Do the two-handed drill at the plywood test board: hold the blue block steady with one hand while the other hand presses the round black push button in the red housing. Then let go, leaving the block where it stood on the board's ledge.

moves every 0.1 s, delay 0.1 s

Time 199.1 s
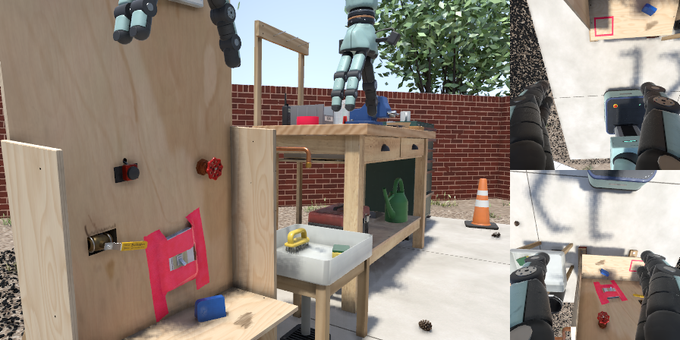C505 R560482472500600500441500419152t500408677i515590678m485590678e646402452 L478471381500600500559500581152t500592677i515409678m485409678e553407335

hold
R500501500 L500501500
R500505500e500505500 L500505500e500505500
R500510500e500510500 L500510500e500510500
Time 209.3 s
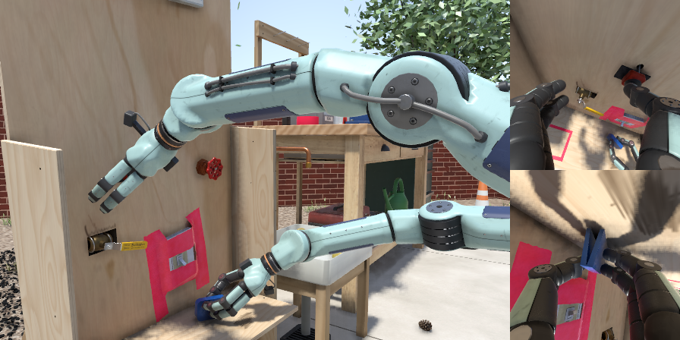C505 R472612503417556502516527405018t500481675i515522678m485520678e612552473 L430526450433555550530458586099t500561676i515440678m485440678e546492360

L500500500
hold
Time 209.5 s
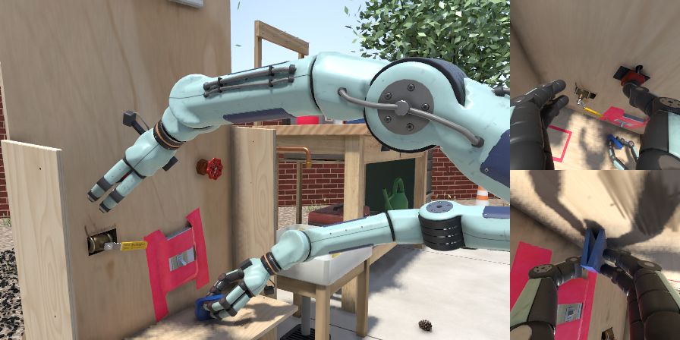C505 R472612503417556502516527405018t500481675i515522678m485520678e612552473 L430526450434555551531458585097t500560676i515440678m485440678e546493360

Lt500503501
Ri500489497m500491497
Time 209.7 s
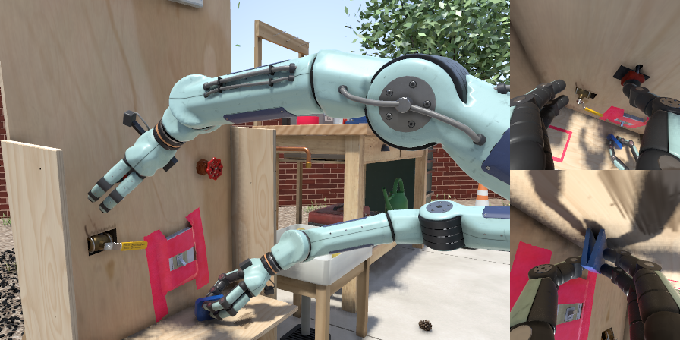C505 R472612503417556502516527405018t500481675i515522678m485520678e612552473 L430526450434554551531458585098t500561676i515440678m485440678e546492359

R500500500 Lt500503500
hold
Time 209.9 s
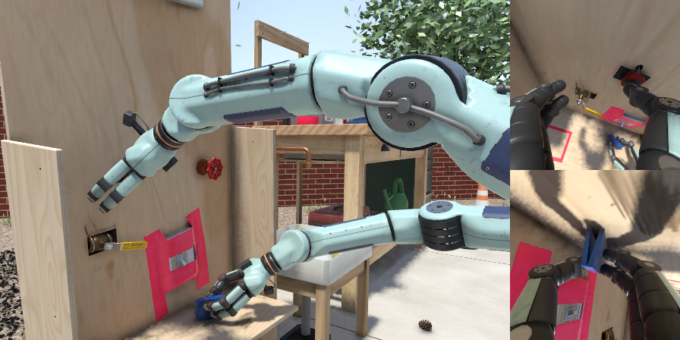C505 R472612503417556502516527405018t500481675i515522678m485520678e612552473 L430526450433554551531458585099t500561677i515440678m485440678e546492360

hold
L505500496
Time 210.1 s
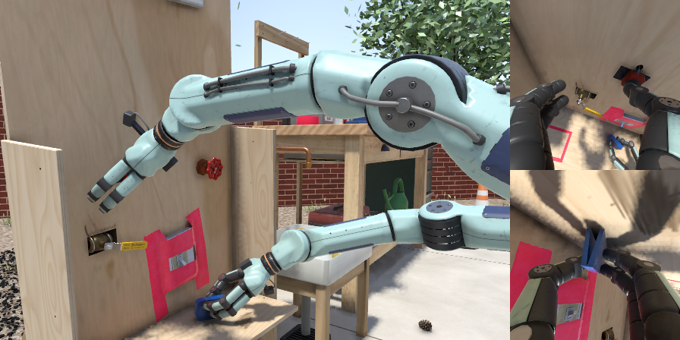C505 R472612503417556502516527405017t500481675i515521678m485520678e612552473 L430526450433555551531458585099t500561677i515440678m485440678e546492360

L514500490
L522496484
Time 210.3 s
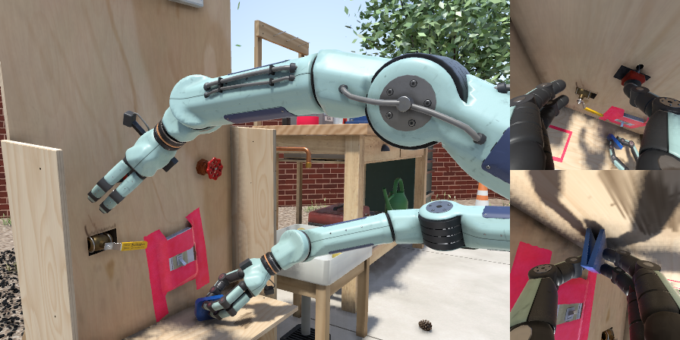C505 R472612503417556502516527405017t500481675i515521678m485519677e612552473 L431527449433555551531458585100t500562677i515440678m485440678e547491359

L529492479t500499500
L533487474
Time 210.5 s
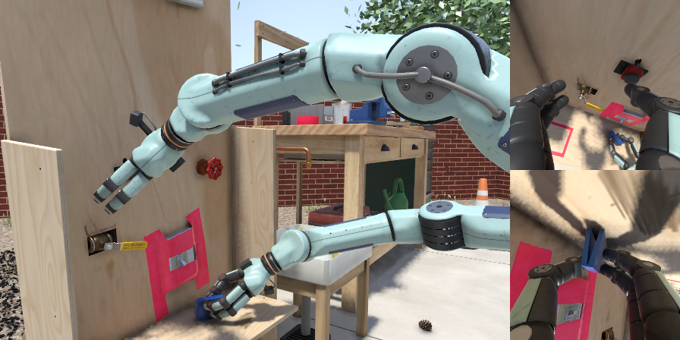C505 R472612503417556502516527405017t500481675i515521678m485519677e612552473 L435526446433554551531458585101t500564677i515440678m485440678e551483355

L537482472
L537478471
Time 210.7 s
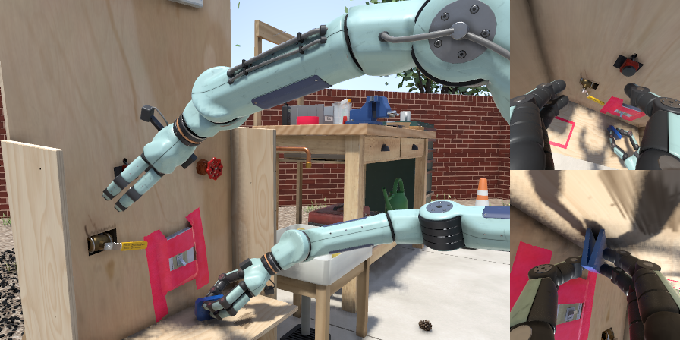C505 R472612503417556502516527405017t500481675i515521678m485519677e612552473 L442523441433554551531458585101t500563677i515440678m485440678e557474350

L532479476
L523485482
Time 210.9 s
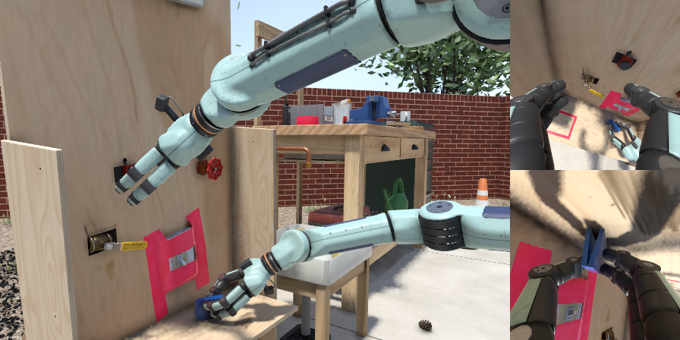C505 R472612503417556502516527405017t500481675i515521678m485519677e612552473 L450519435433554551531458585100t500563677i515440678m485440678e564466344

L512492491
hold
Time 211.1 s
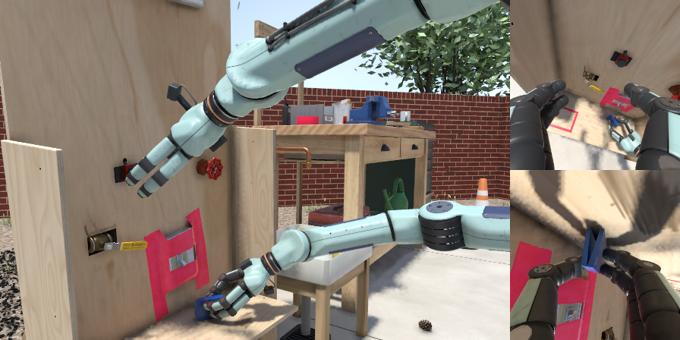C505 R472612503417556502516527405017t500481675i515521678m485519677e612552473 L455515431433554551531458585100t500563677i515440678m485440678e569461340

hold
hold
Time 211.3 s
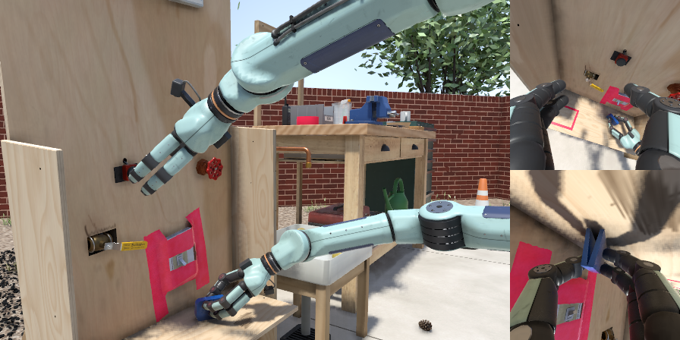C505 R472612503417556502516527405017t500481675i515521678m485519677e612552473 L456515430433554551530458585100t500563677i515440678m485440678e570460339

hold
Rt500504499i500494498m500496499
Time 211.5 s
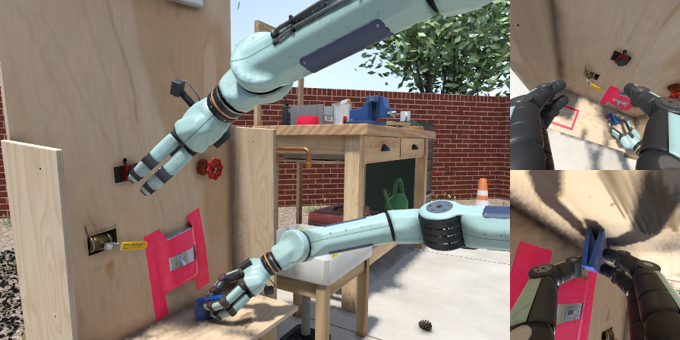C505 R472612503417556502516527405017t500481675i515521678m485519677e612552473 L456515430433555550530458586100t500563677i515440678m485440678e570460339

Rt500501500i500499500m500499500
Rt500499500i500501500m500501500
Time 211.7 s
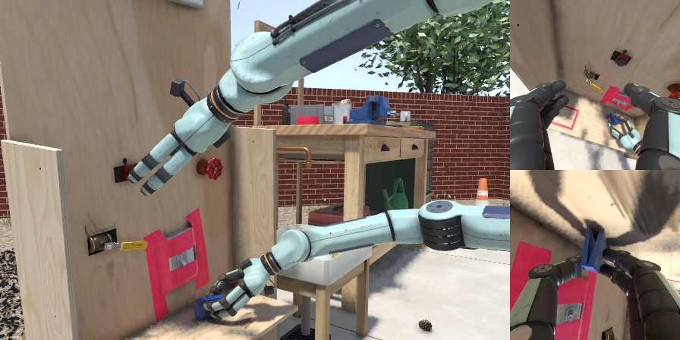C505 R472612503417556502516527405018t500480676i515521678m485520678e612552473 L456515430433555550530458586100t500563677i515440678m485440678e570460339

hold
Ri500501500m500501500
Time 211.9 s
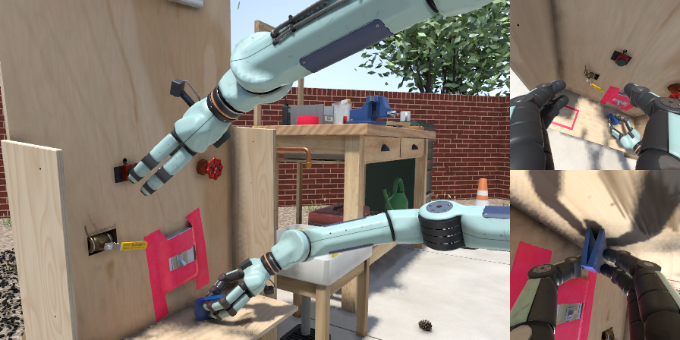C505 R472612503417556502516527405021t500478676i515522678m485520678e612552473 L456515430433555550530458586100t500563677i515440678m485440678e570460339

Rt500499500i500501500m500502500
Rt500496500i500505500m500505500
Rt500490500i500508500m500508500
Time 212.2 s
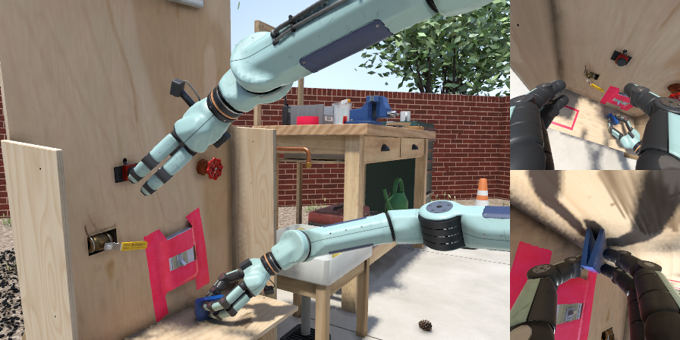C505 R472612503417556502516527405021t500478676i515523678m485521678e612552473 L456515430433555550530458586100t500563677i515440678m485440678e570460339

Rt500488500i500510499m500511500
hold
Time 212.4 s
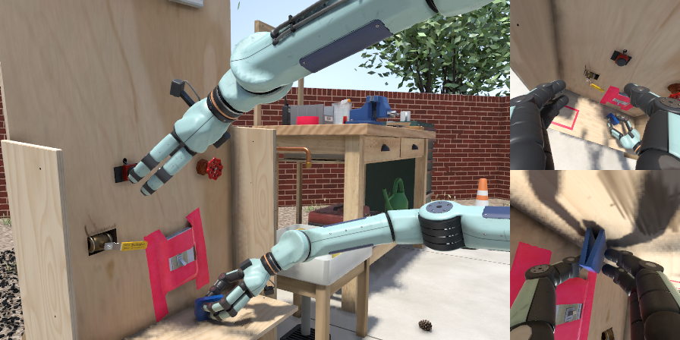C505 R472612503417556502516527405030t500474676i515527678m485525678e612552473 L456515430433555550530458586100t500563677i515440678m485440678e570460339

hold
Ri500501500
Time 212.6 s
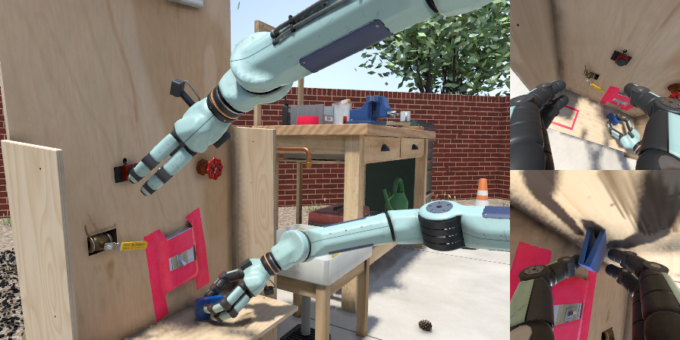C505 R472612503417556502516527405043t500466676i515532678m485532678e612552473 L456515430433555550530458586100t500563677i515440678m485440678e570460339

R504496502
R511490506
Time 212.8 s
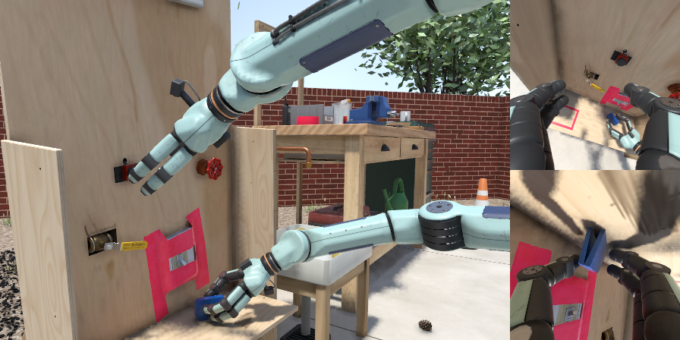C505 R472612503417556502516527405046t500465676i515534678m485533678e612552473 L456515430433555550530458586100t500563677i515440678m485440678e570460339

R520481511
R529473512
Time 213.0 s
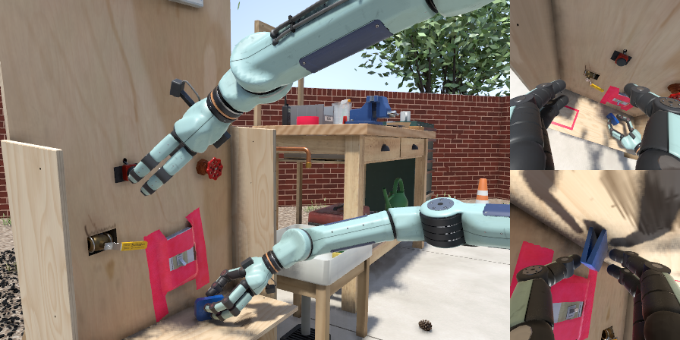C505 R474610504417556502516527405046t500465676i515534678m485533678e614550476 L456515430433555550530458586100t500563677i515440678m485440678e570460339

R536469509
R538470500
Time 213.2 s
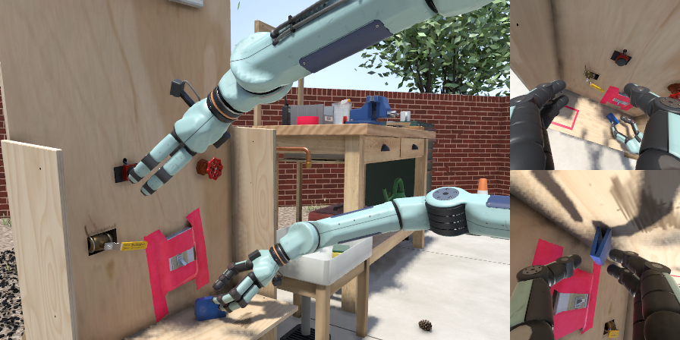C505 R480605506417556503515527405046t500465676i515534678m485533678e620543481 L456515430433555550530458586100t500563677i515440678m485440678e570460339

R538472493
R536474487
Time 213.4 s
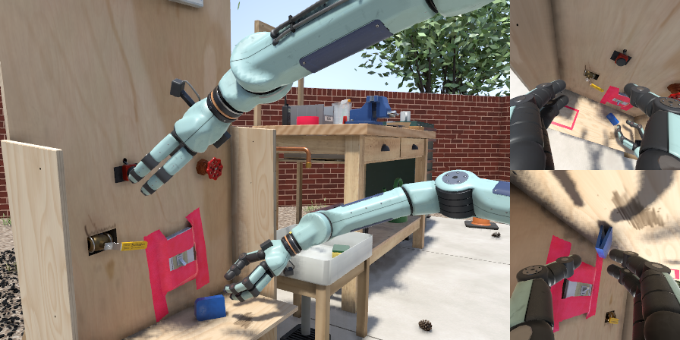C505 R488599507417556503515528405046t500465676i515533678m485533678e628532486 L456515430433555550530458586100t500563677i515440678m485440678e570460339

R535477484
R529482483
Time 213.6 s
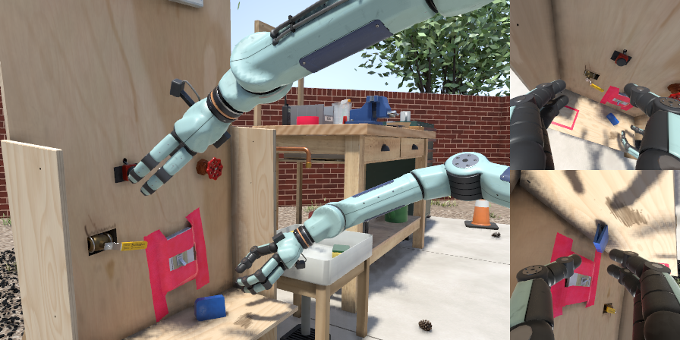C505 R496593505417556503515528405046t500465676i515533678m485533678e635522488 L456515430433555550530458586100t500563677i515440678m485440678e570460339

R522487486
R511492491
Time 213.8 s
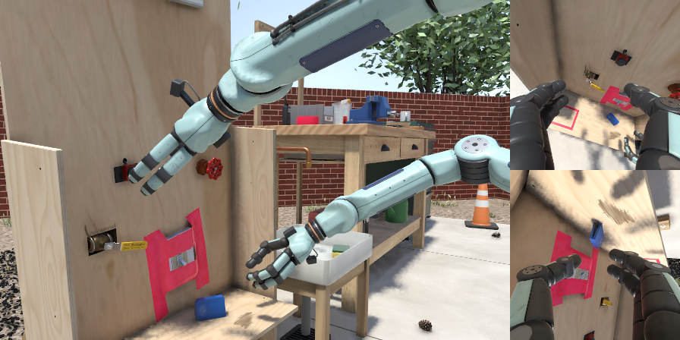C505 R503589502417556503515528405046t500465676i515533678m485533678e639512487 L456515430433555550530458586100t500563677i515440678m485440678e570460339

R504496496
hold
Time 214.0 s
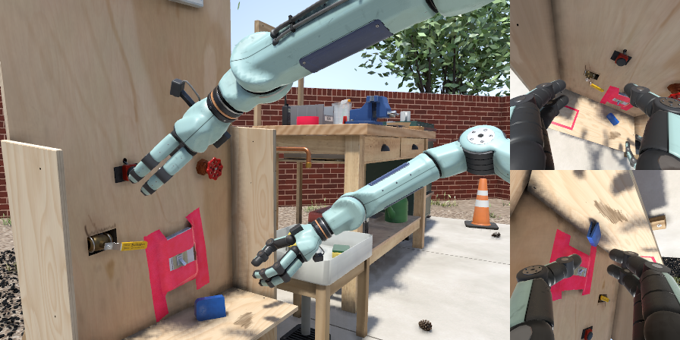C505 R505587500417556503515527405046t500465676i515533678m485533678e641508487 L456515430433555550530458586100t500563677i515440678m485440678e570460339

hold
hold
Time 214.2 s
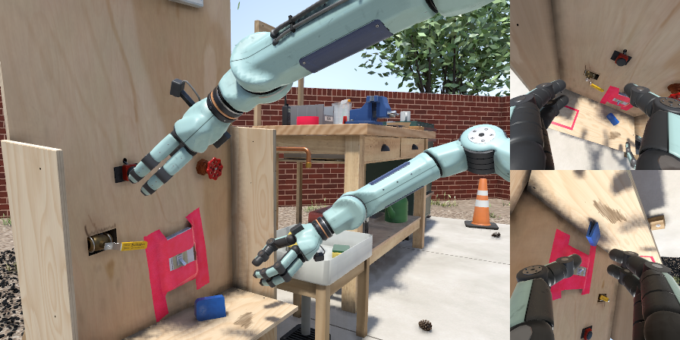C505 R506587499417556502516527405046t500465676i515533678m485533678e641508487 L456515430433555550530458586100t500563677i515440678m485440678e570460339

hold
hold
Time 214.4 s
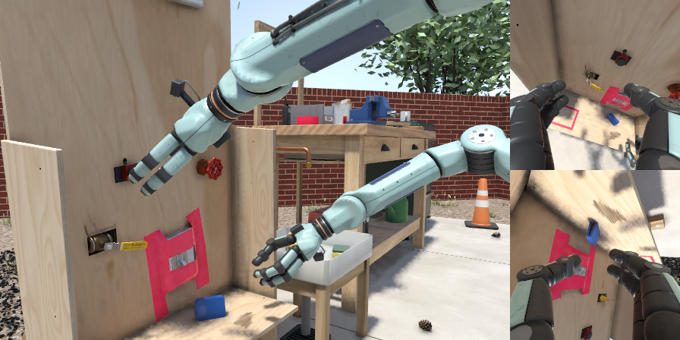C505 R506587499417556502516527405046t500465676i515533678m485533678e642508487 L456515430433555550530458586100t500563677i515440678m485440678e570460339

hold
hold
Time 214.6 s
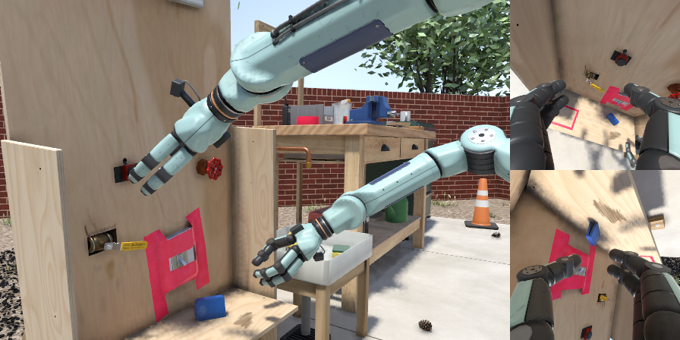C505 R506587499417556502516527405046t500465676i515533678m485533678e642508487 L456515430433555550530458586100t500563677i515440678m485440678e570460339

hold
hold
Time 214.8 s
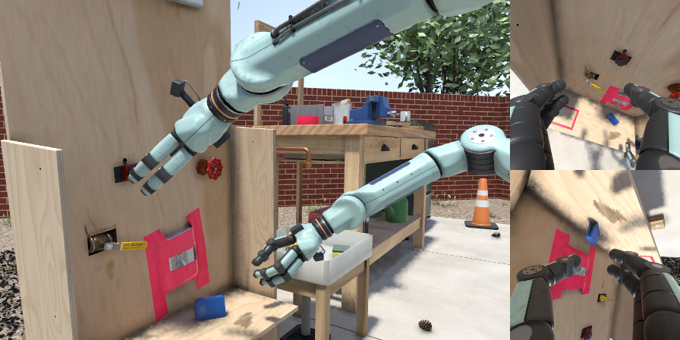C505 R506587499417556502516527405046t500465676i515533678m485533678e642508487 L456515430433555550530458586100t500563677i515440678m485440678e570460339

hold
hold
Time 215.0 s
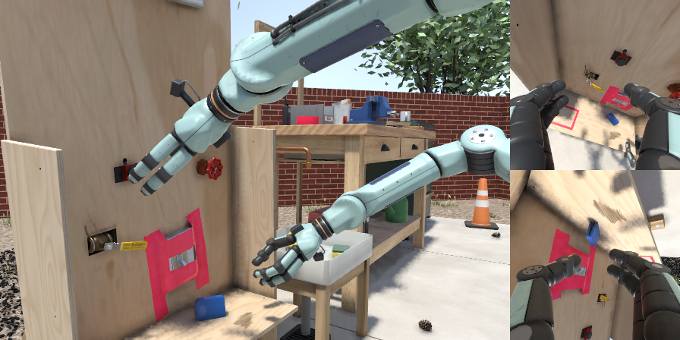C505 R506587499417556502516527405046t500465676i515533678m485533678e642508487 L456515430433555550530458586100t500563677i515440678m485440678e570460339

hold
hold
hold
R500500500
done
